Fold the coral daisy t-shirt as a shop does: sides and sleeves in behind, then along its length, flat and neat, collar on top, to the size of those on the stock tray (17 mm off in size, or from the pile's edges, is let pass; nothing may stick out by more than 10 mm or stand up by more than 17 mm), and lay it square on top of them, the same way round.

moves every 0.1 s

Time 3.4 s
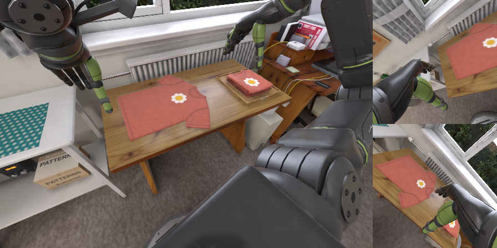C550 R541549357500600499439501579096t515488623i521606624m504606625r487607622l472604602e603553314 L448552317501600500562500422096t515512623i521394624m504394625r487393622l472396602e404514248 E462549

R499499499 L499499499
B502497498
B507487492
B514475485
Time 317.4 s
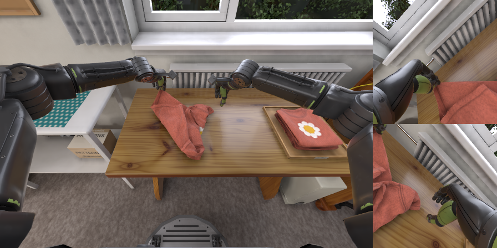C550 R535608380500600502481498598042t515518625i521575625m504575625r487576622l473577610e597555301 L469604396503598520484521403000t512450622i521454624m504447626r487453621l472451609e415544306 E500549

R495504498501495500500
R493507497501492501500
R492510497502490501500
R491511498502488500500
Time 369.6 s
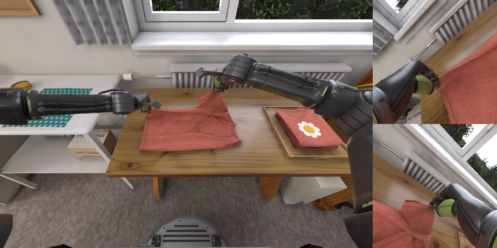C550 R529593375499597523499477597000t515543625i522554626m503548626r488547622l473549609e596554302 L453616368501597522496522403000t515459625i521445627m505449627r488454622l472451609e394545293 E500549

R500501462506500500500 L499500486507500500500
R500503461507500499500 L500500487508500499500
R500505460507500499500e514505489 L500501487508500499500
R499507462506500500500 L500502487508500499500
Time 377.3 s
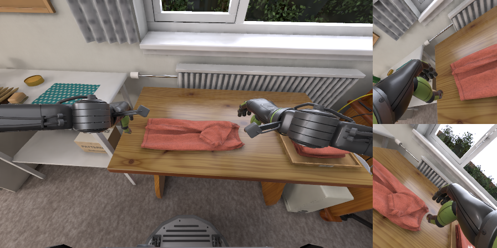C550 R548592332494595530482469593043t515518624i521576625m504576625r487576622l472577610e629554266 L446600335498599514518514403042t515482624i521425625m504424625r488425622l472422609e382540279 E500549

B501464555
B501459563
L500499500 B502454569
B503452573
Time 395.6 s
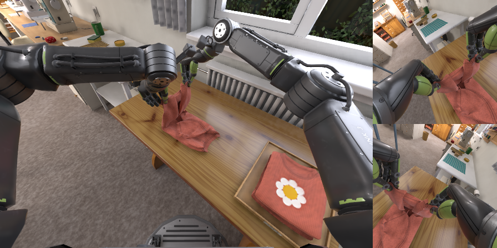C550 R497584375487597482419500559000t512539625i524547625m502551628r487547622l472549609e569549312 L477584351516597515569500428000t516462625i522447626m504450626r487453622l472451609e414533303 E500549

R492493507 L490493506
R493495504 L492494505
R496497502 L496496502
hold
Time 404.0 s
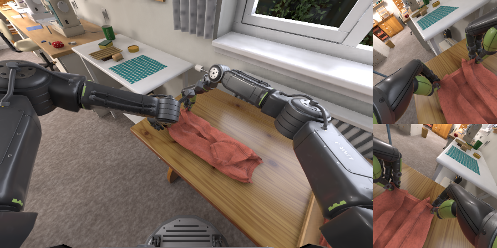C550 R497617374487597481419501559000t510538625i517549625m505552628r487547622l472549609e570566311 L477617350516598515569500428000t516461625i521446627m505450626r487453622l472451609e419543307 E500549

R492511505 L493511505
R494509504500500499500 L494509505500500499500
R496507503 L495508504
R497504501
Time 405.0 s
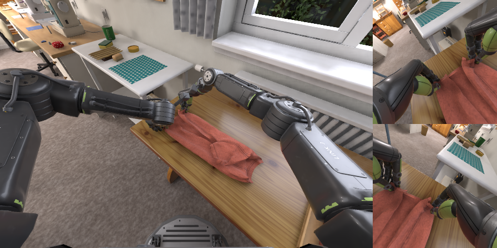C550 R494622377488597481419502559000t511538625i518549625m505552628r487547622l472549609e563568311 L474622353517597515569498428000t516461625i521446627m505450626r487453622l472451609e417546307 E500549

R499499501t505507497i503502500m499504498r499512501l498509502
R497498502t504490499i502517501m499516498r500521501l499519501
R497498502t504484499i501522501m500519498r500521500l500521500
R497498501t503482500i500522499m500515499r501513499l501513499
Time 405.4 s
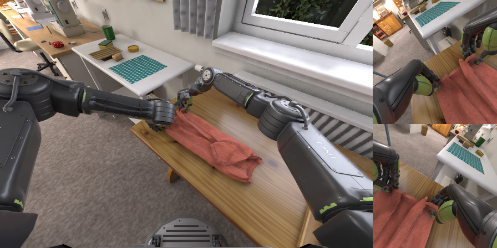C550 R493622378488597481419502559025t515527624i521566626m504569626r487569622l471570610e561568311 L474623353517597515569498428000t516461625i521446627m505450626r487453622l472451609e417546307 E500549

R498498501500500500500t501490500i500511499r501506499l501508499
R499498501t500497500m500502500l501504499
R498498501
R498498500
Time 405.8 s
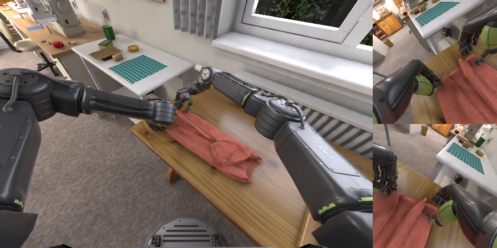C550 R491622379488597481419502559037t515521624i521572625m504572625r488572621l472575609e558568312 L474622353517597515569498428000t516461625i521446627m505450626r487453622l472451609e417546307 E500549

R498498500
R499498501
R498498501
R498498501
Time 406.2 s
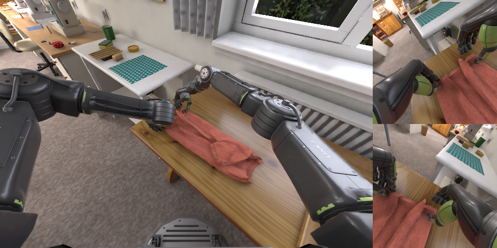C550 R491622380488597481419502559036t515521624i521572625m504572625r488572621l472575609e556568312 L474622353517597515569498428000t516461625i521446627m505450626r487453622l472451609e417546307 E500549

R498498501
R497498502
R496498503
R495497503
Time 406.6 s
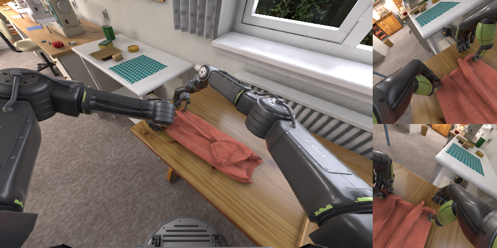C550 R489621381488597481419502559036t515521624i521572625m504572625r488572621l472575609e552567312 L474622353517597515569498428000t516461625i521446627m505450626r487453622l472451609e417546307 E500549

R496497503
R497497503
R497496503
R498495502
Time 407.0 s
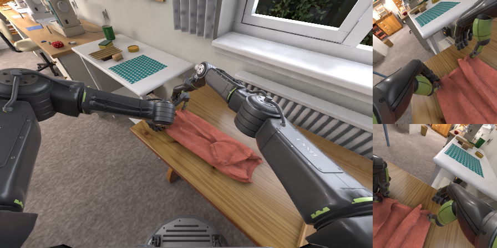C550 R487620383488597481419502559036t515521624i521572625m504572625r488572621l472575609e544565312 L474622353517597515569498428000t516461625i521446627m505450626r487453622l472451609e417546307 E500549

R500494501
R503491501501501499500
R504488501502502499500
R509484501503503499500 L501499499
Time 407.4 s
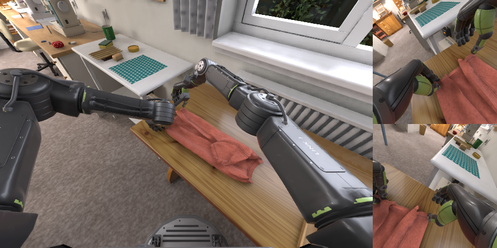C550 R488617385489598483420502560036t515521624i521572625m504572625r488572621l472575609e544563312 L475622353518597515569498428000t516461625i521446627m505450626r487453622l472451609e417546307 E500549

R511480501503503499500
R512478502503503499500e522487502
R512477502502503499500e517486501
R513479501502504499500
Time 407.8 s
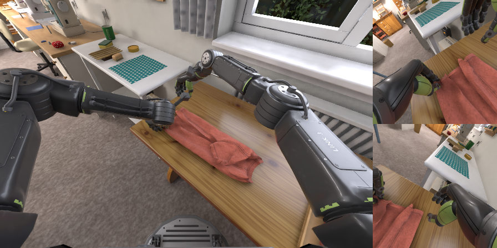C550 R493607386490599487423501564036t515521624i521572625m504572625r488572621l472575609e555558313 L475622353517597515569498428000t516461625i521446627m505450626r487453622l472451609e417546307 E500549

R513483498503505498500
R516485494503506498500
R518487490502508498500
R522490485501510497500
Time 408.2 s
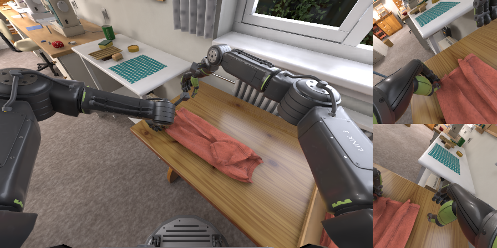C550 R501602384493599492431500572036t515521624i521572625m504572625r488572621l472575609e568554312 L474622353517597515569498428000t516461625i521446627m505450626r487453622l472451609e417546307 E500549

R525490481501510497500
R529491478502510498500
R531491475502510498500e541485484
R532492473501510497500
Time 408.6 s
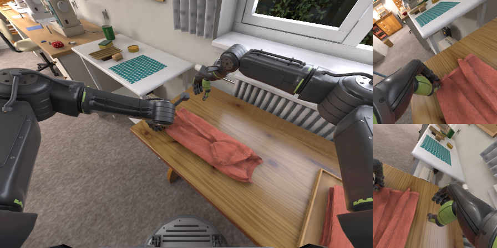C550 R514599375495600497443500582036t515521624i521572625m504572625r488572621l472575609e586549307 L474622353517597515569498428000t516461625i521446627m505450626r487453622l472451609e417546307 E500549

R532493472501510497500
R531495472501510497500
R530496473501511497500
R527498474501511497500
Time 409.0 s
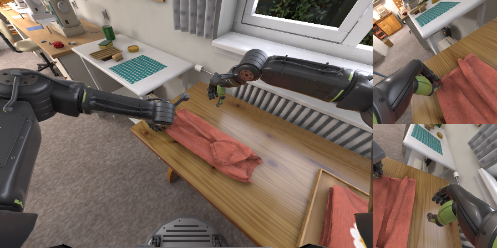C550 R528597363499600500458500591036t515521624i521572625m504572625r488572621l472575609e601545298 L474622353517597515569499428000t516461625i521446627m505450626r487453622l472451609e417546307 E500549

R523499475500511497500
R521500473500512497500
R519501469500513497500e516494484
R517502466500513498500
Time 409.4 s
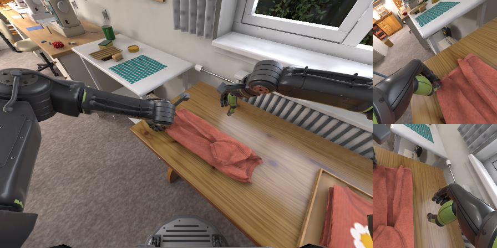C550 R538597351503600501475500597036t515521624i521572625m504572625r488572621l472575609e610543290 L474622353517597515569498428000t516461625i521446627m505450626r487453622l472451609e417546307 E500549

R515503465499513498500
R512503465499513497500
R509504465499513497500
R506505467500512497500
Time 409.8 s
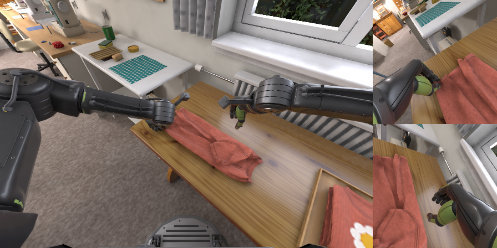C550 R544599336506600500495500600036t515521624i521572625m504572625r488572621l472575609e615543285 L474622353517597515569499428000t516461625i521446627m505450626r487453622l472451609e417546307 E500549

R503505469500512497500
R499505472499512497500
R495505477499512497500e488497514
R492504481499511497500e485495517
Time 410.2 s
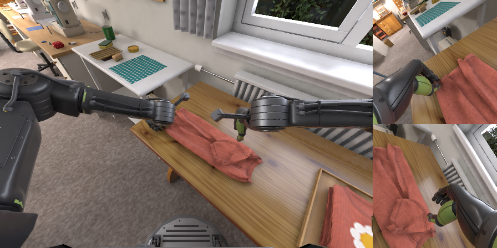C550 R544602325510600499513500599036t515521624i521572625m504572625r488572621l472575609e613544288 L474622353517597515569499428000t516461625i521446627m505450626r487453622l472451609e417546307 E500549

R490504484499509498500
R489505485499508498500
R489505486499508498500
R489506486499507498500
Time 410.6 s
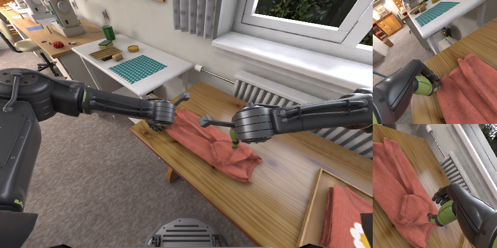C550 R540604319512599497526500597036t515521624i521572625m504572625r488572621l472575609e605543295 L474622353517597515569499428000t516461625i521446627m505450626r487453622l472451609e417546307 E500549

R489506487499506498500e478497516
R489506487499506498500e478488515
R489505488500506499500e476486513
R490505488499506499500e477489512
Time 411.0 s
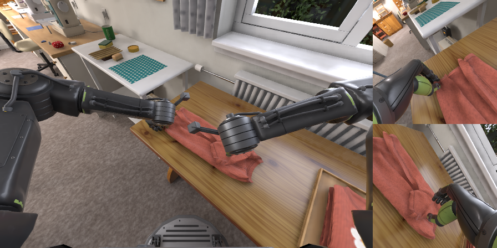C550 R536607313514599495535500594036t515521624i521572625m504572625r488572621l472575609e595540301 L474622353517597515569499428000t516461625i521446627m505450626r487453622l472451609e417546307 E500549

R490505489499506499500e477488511
R491505490500505499500e479491510
R492505490500504499500e479496508
R493504491499504499500e483496507
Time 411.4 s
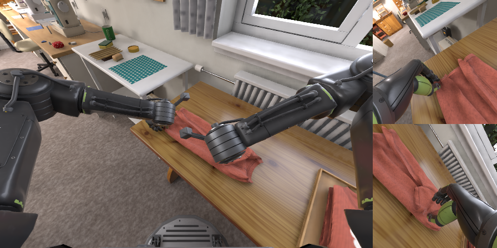C550 R532610309515599493542500591036t515521624i521572625m504572625r488572621l472575609e586536306 L474622353517597515569499428000t516461625i521446627m505450626r487453622l472451609e417546307 E500549

R494504492499503499500e483496505
R496501496500502499500
hold
R500499499
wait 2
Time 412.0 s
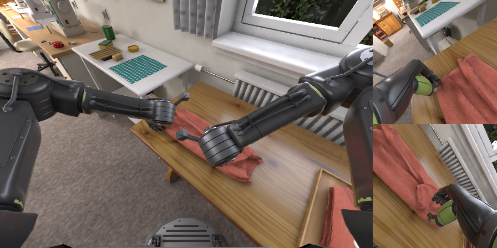C550 R531610308516598493544500590036t515521624i521572625m504572625r488572621l472575609e581535307 L474622353517597515569499428000t516461625i521446627m505450626r487453622l472451609e417546307 E500549

hold
R499501500e500498501
R498503501e496495501
R498505502e494495501
R498507502e493497501
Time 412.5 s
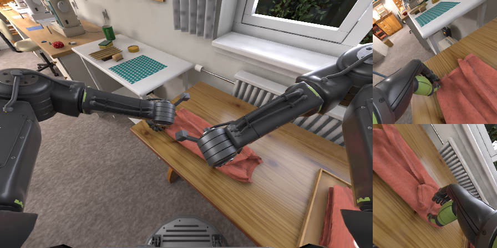C550 R530612309516598492544500590036t515521624i521572625m504572625r488572621l472575609e579534308 L474622353517597515569499428000t516461625i521446627m505450626r487453622l472451609e417546307 E500549

R498507501e495500502
R498508501e498504503
R499509501e499506503
R500509500e498506502
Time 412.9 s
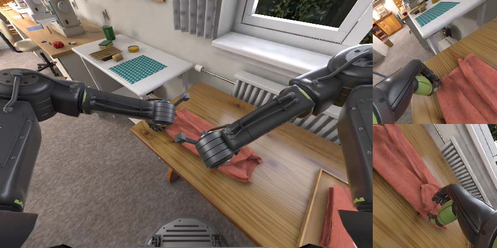C550 R530616309516598492544500590036t515521624i521572625m504572625r488572621l472575609e577536309 L474623353517597515569499428000t516461625i521446627m505450626r487453622l472451609e417546307 E500549

R500508499
R499507499
R499505499
R500504499
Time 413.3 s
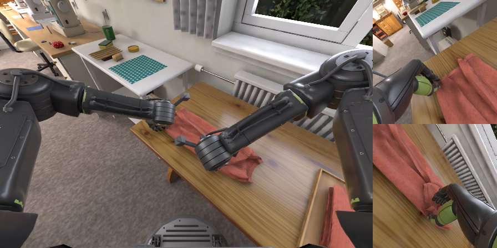C550 R529620309516598492544500590036t515521624i521572625m504572625r488572621l472575609e576538309 L474622353517597515569498428000t516461625i521446627m505450626r487453622l472451609e417546307 E500549

hold
R500500500
hold
hold
Rt500506500i500496500m500495500r500495500l500494500
